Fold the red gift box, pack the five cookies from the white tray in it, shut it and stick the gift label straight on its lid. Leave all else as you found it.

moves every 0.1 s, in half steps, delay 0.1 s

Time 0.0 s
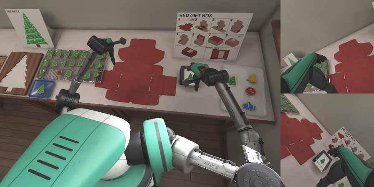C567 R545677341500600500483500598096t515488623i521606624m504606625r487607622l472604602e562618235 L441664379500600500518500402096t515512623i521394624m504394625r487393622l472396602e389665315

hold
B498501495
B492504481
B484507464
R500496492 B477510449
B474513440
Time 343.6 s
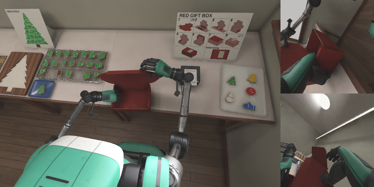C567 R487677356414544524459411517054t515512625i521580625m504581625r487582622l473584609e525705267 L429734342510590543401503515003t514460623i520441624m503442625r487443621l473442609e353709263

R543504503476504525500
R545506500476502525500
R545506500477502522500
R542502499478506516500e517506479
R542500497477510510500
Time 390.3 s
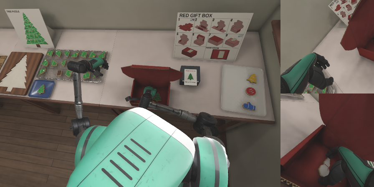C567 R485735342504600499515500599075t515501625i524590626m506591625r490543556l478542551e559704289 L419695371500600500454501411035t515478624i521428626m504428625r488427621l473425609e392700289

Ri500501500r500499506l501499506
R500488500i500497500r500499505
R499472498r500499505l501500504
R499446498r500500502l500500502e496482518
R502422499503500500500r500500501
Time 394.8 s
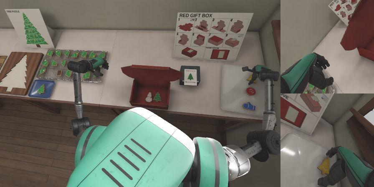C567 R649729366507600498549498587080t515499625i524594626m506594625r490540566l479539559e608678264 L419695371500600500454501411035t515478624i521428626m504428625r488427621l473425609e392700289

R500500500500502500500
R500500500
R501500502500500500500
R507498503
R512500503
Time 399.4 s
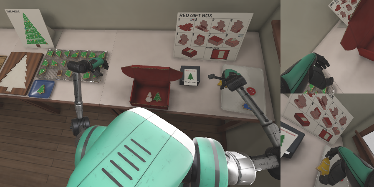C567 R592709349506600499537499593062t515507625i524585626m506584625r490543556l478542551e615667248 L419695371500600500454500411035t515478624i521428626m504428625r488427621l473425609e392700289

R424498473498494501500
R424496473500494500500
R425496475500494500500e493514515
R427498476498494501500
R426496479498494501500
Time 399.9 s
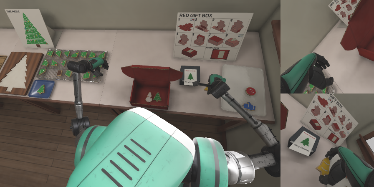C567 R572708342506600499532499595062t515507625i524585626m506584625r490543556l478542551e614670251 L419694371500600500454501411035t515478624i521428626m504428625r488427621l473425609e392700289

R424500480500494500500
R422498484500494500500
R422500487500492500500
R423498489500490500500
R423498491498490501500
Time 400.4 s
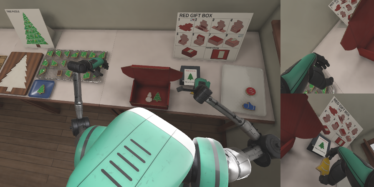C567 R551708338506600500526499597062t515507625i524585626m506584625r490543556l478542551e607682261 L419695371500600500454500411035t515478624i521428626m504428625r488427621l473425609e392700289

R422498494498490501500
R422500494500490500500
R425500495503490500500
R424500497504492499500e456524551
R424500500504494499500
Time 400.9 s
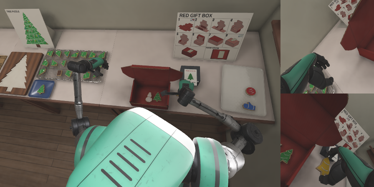C567 R533708337505600501518498598062t515508625i524585626m506584625r490543556l478542551e598689272 L419695372500600500454500411035t515478624i521428626m504428625r488427621l473425609e392700289

R424500503504494499500
R423498506504496499500
R423498506504496499500
R419498507
R414500510
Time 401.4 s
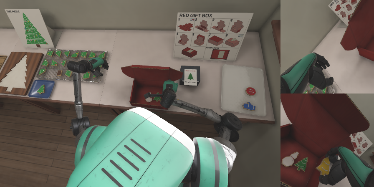C567 R510708338507600505514494599062t515508625i524585626m506584625r490543556l478542551e579695288 L419695371500600500454500411035t515478624i521428626m504428625r488427621l473425609e392700289

R412498514e421500547
R413496516
R413500513e427488540
R418504509e439474541
R425502509e451460542
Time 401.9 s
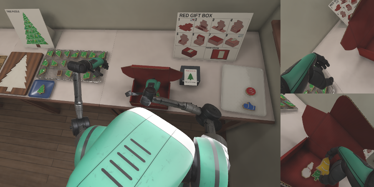C567 R487708342507600505514494599061t515508625i524585626m506584625r490543556l478542551e559693300 L419695371500600500454500411035t515478624i521428626m504428625r488427621l473425609e392700289

R434502510e458454537
R445510510498500501500e465462527
R457524506497500502500
R469550505492500503500
R478574503492500503500
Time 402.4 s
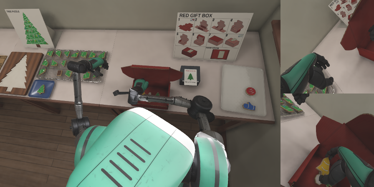C567 R474712344506600503514496599061t515508625i524585626m506584625r490543556l478542551e551686306 L419695371500600500454501411035t515478624i521428626m504428625r488427621l473425609e392700289

R491580501e500524486
R500574500
R503558500
R500542500
R499524498
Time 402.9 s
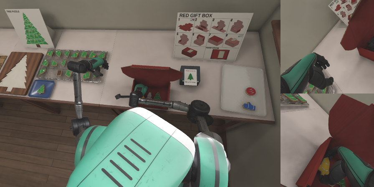C567 R472732344506600500514499599061t515508625i524585626m506583625r490543556l478542551e550693301 L419695371500600500454501411035t515478624i521428626m504428625r488427621l473425609e392700289

R500512500
R500508500
R500506500
R500506500
hold
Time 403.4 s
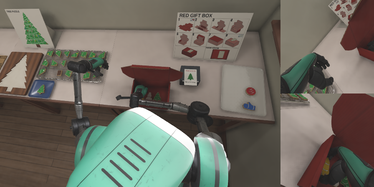C567 R472734344505600500514499599061t515508625i524585626m506583625r490543556l478542551e550694301 L419695371500600500454501411035t515478624i521428626m504428625r488427621l473425609e392700289

R500502500
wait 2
Rt500504500i499497500m501498500
Rt501500500i500500501m500499500
Rt500499500i500501500m500501500
Rt500498500i500502500m500502500
Rt500498500i500503500m500503500
Rt500497500i500503500m500503500
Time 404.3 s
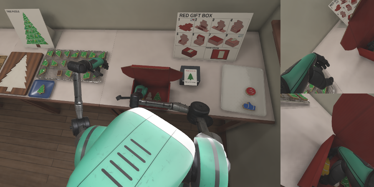C567 R472735345505600501514499599065t515506624i524586626m505585625r490543556l478542551e550694301 L419695371500600500454501411035t515478624i521428626m504428625r488427621l473425609e392700289

Rt500494500i500505499m500507500r500498504l500499503
Rt499493500m501506500
Rm501504500r500498507l500498506
Rt500496499i499501500r500500504l500499504
R499492498r500500504l500500502
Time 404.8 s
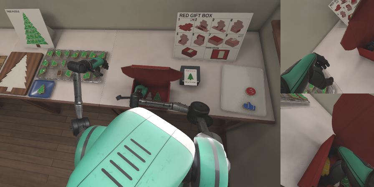C567 R472735345505600500514499599077t515500625i524592625m506592625r490541560l478540554e550694301 L419695371500600500454501411035t515478624i521428626m504428625r488427621l473425609e392700289

R502474499l501500502
R502448499t500502500r500499503l501499503
R502424499500500503500t500503500e501474519
R506408498502500503500
R520402498506500501500e517462520
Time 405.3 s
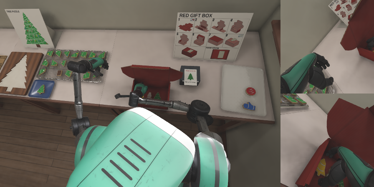C567 R472722344504600501514499599077t515500624i523592625m506592625r490540566l479539559e550689304 L419695371500600500454501411035t515478624i521428626m504428625r488427621l473425609e392700289

R538424495507498500500e538454519
R557458491e564450513
R577486487e580464499
R590494485
R600498485
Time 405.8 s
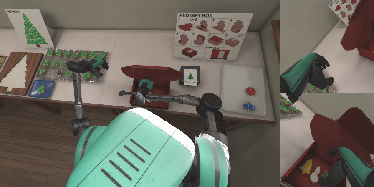C567 R486709342504600505513495599076t515501624i523592625m506592625r490540566l479539560e567680305 L419695371501600500454501411035t515478624i521428626m504428625r488427621l473425609e392700289

R606500483e601492455
R608498482
R607496485
R604498487497502500500
R599500491494504499500e579472429
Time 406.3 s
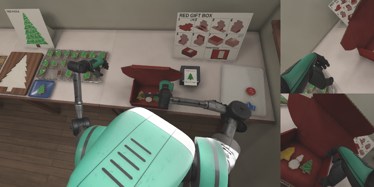C567 R514708338504600505513495599076t515501624i523592625m506592625r490540566l479539560e594677289 L419695371501600500454501411035t515478624i521428626m504428625r488427621l473425609e392700289

R597500495493506500500
R598500499493506500500
R599502501493506500500
R600500505497508500500
R601500507500512500500
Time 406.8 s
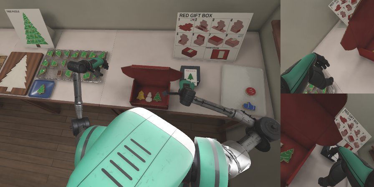C567 R541709337503600499518500598076t515501624i523592625m506592625r490540566l479539560e610668268 L419695371501600500454501411035t515478624i521428626m504428625r488427621l473425609e392700289

R599500508500514500500
R599502508500512500500
R599502508500512500500
R601500507502512499500
R601500504500510497500
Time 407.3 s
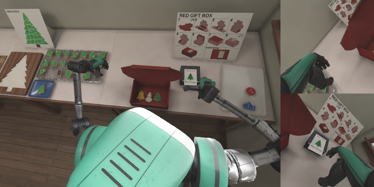C567 R567709339503600499529500596076t515501624i523592625m506592625r490540566l479539560e616659250 L419695371501600500454501411035t515478624i521428626m504428625r488427621l473425609e392700289

R598500503500510497500
R594500504502512499500
R592502505502512499500
R593506507500510500500
R593510507499510498500
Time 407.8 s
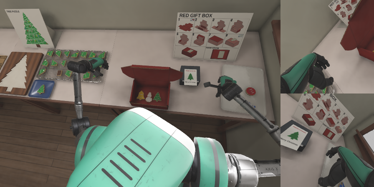C567 R593710340504600499538499592076t515501624i523592625m506592625r490540566l479539560e617652240 L419695371501600500454501411035t515478624i521428626m504428625r488427621l473425609e392700289

R592518508500510497500
R592526508502508499500
R592532508502508499500
R592536508502508499500
R592538508502508499500
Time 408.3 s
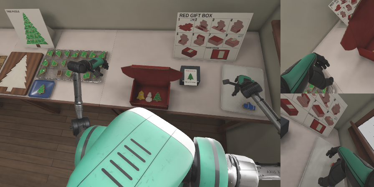C567 R618716343504600498546499589076t515501624i523592625m506592625r490540566l479539560e617651239 L419695371500600500454501411035t515478624i521428626m504428625r488427621l473425609e392700289

R592538505502506499500
R589538500
R576534500
R556526502
R533516501
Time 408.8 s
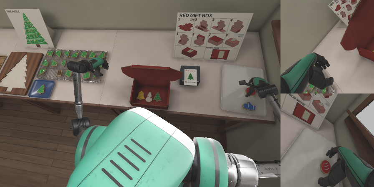C567 R640726344504600499549499587076t515501624i523592625m506592625r490540566l479539560e617655242 L419695371500600500454501411035t515478624i521428626m504428625r488427621l473425609e392700289

R513506501
hold
hold
R501502502500502500500t500503500i500497500m500497500
R504506502t500507501m500498500
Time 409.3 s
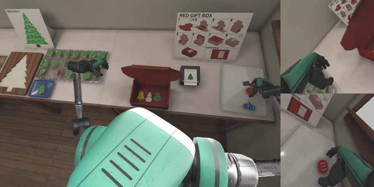C567 R643727344505600499549499587076t515501624i523592625m506592625r490540566l479539560e617655242 L419695371500600500454501411035t515478624i521428626m504428625r488427621l473425609e392700289

R507512503500504500500t500503500m500498500
R508514501500506500500
R504516502500506500500
R501518502500506500500t500499500
R502518499
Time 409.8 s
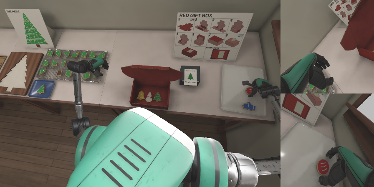C567 R644731344504600499553499585070t515505624i523589625m506590625r490540566l479539560e617657244 L419695371500600500454501411035t515478624i521428626m504428625r488427621l473425609e392700289

R502516499
R498514501
R498510501
hold
hold
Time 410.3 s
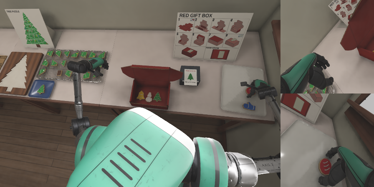C567 R644734345504600499553499585071t515504624i523589625m506590625r490540566l479539560e617658245 L419695371500600500454501411035t515478624i521428626m504428625r488427621l473425609e392700289

Rt500504500i500497500m500497500
Rt500510500i500491500m500492500
Rt500514500i500488500m500488500
Rt500513500i500488500m500488500
Rt500501500i500499500m500499500
Rt500504500i500499500m500501500r500500499l500501499
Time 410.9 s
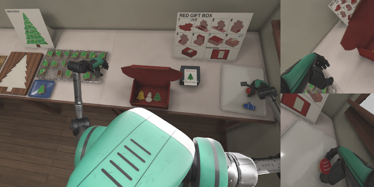C567 R644734344504600498553499585052t515512624i524579625m506580625r490540566l479539560e617658245 L419695371500600500454501411035t515478624i521428626m504428625r488427621l473425609e392700289

Rt500509499m500499499r500500497l501500497
Ri500497500l501500497
Rt501509499i500495499m500495499r500500497l501500497
Rr500500497l500500497
R500500500
R500498500t501509500i499495500r500500497l500500498
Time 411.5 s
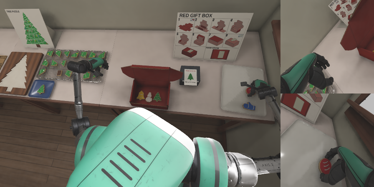C567 R644734344504600498553499585051t515514624i524579625m506580625r490540561l479539555e617658245 L419695371500600500454501411035t515478624i521428626m504428625r488427621l473425609e392700289

R500494500
R500490500r500501497l500501498
R498486501
R493480500
R474466499r499501499l500501499
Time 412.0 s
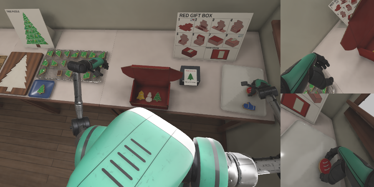C567 R644732345505600499553499585051t515514625i524579625m506580625r491541558l479540552e617657244 L419695371500600500454501411035t515478624i521428626m504428625r488427621l473425609e392700289

R456452497
R442448497
R434452498r500501499l500501499
R432458497498498501500
R432464497500494503500
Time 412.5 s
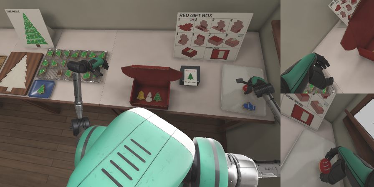C567 R631720344505600499553498585051t515514625i524579625m506580625r490542557l478541551e617653240 L419695371500600500454501411035t515478624i521428626m504428625r488427621l473425609e392700289

R430468496500492503500
R428470495498492501500
R427474494498492501500
R425478495500492500500
R423480496500492500500
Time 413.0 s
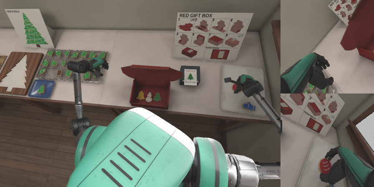C567 R611713343504600499547499588051t515514625i524579625m506580625r490542556l478542551e617651239 L419695371500600500454500411035t515478624i521428626m504428625r488427621l473425609e392700289

R420484495498492501500
R422488497498492501500
R423492496498492501500
R425494495500492500500
R425494495500492500500e499514526
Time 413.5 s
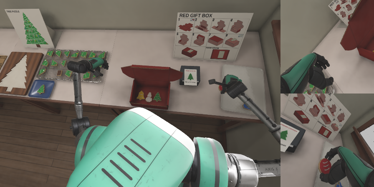C567 R591709342504600499541499591051t515514625i524579625m506580625r490542556l478542551e617655243 L419695371500600500454500411035t515478624i521428626m504428625r488427621l473425609e392700289

R422496494498492501500
R422496494500492500500
R421500493500492500500
R421496493500492500500
R421496493498494501500
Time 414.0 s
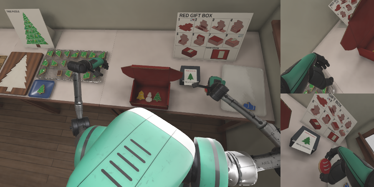C567 R570709340505600499534499594051t515514625i524579625m506580625r490542556l478542551e616661253 L419695371500600500454500411035t515478624i521428626m504428625r488427621l473425609e392700289

R424498490498494501500e488524548
R427500491500490500500
R427500491500488500500
R424498493500488500500
R422498494500488500500
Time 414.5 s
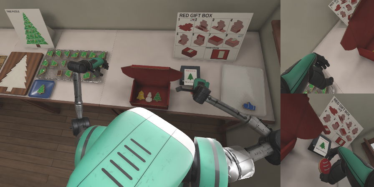C567 R550708338504600499527500596051t515514625i524579625m506580625r490542556l478542551e611668266 L419695371500600500454501411035t515478624i521428626m504428625r488427621l473425609e392700289

R422500494500490500500
R423502496503490500500
R422502497503492500500e459524556
R423500499504494499500
R422498501504494499500
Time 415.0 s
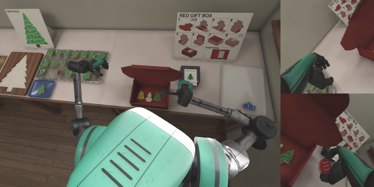C567 R529708337505600501518498598051t515514625i524579625m506580625r490542556l478542551e600675281 L419694371500600500454501411035t515478624i521428626m504428625r488427621l473425609e392700289

R424500503504494499500
R423500506504494499500
R419498507e433512558
R417498511
R415498512
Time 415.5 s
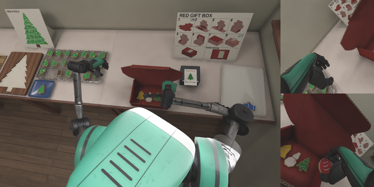C567 R508708338505600505514495599051t515514625i524579625m506580625r490542556l478542551e582680297 L419695371500600500454500411035t515478624i521428626m504428625r488427621l473425609e392700289

R413500513
R413502513
R419502514e423496533
R425502512e433480530
R435500509e445472527
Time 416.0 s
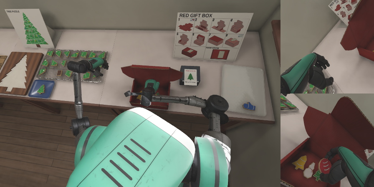C567 R486709342506600504514495599051t515514625i524579625m506580625r490542556l478542551e561680307 L419695371500600500454500411035t515478624i521428626m504428625r488427621l473425609e392700289

R446506507t499509499m500496500r500501499
R457532506497500502500
R466558507492500503500
R478572503494500502500e484522492
R490572500496500501500
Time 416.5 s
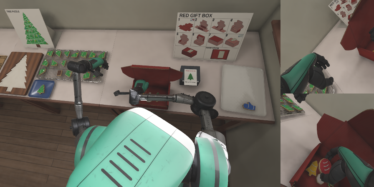C567 R473717344505600501514498599051t514514625i524579625m506580626r490543556l478542551e552681308 L419695371500600500454500411035t515478624i521428626m504428625r488427621l473425609e392700289

R496558498
R499542498
R500526500t502509499
R503516500
R503508500
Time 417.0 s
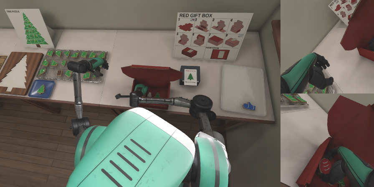C567 R472730344505600500514500599051t515514624i524579625m506580626r490543556l478542551e552685306 L419695371500600500454501411035t515478624i521428626m504428625r488427621l473425609e392700289

R502506499
R500506500
R500506500
hold
hold
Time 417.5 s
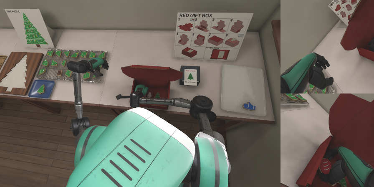C567 R473731344504600500514500599051t516514624i524579625m506580626r490543556l478542551e552686305 L419695371500600500454501411035t515478624i521428626m504428625r488427621l473425609e392700289

hold
R502498499
R503498500
R503500500
hold
R500502500
R500504500
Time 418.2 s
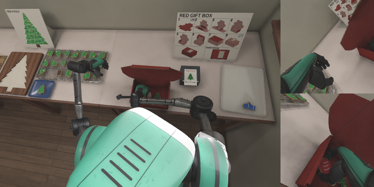C567 R473732344504600500514500599051t516514624i524579625m506580626r490543556l478542551e552686305 L419695371500600500454501411035t515478624i521428626m504428625r488427621l473425609e392700289

hold
R499502498503502500500
R500504500t499509499
R500500500500500500500
hold
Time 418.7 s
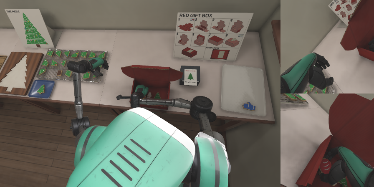C567 R473732344504600501515499599051t515514624i524579625m506580626r490543556l478542551e552686305 L419695371500600500454501411035t515478624i521428626m504428625r488427621l473425609e392700289

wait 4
Rt501508499
Rt500504500i500498500m500498500
Rt500499500i500501500m500501500
hold
Rt500499500i500502500m500502500
Rt500498500i500502500m500502500
Rt500496500i500504500m500504500
Ri500504500r500498504l500499504
Rl500499503
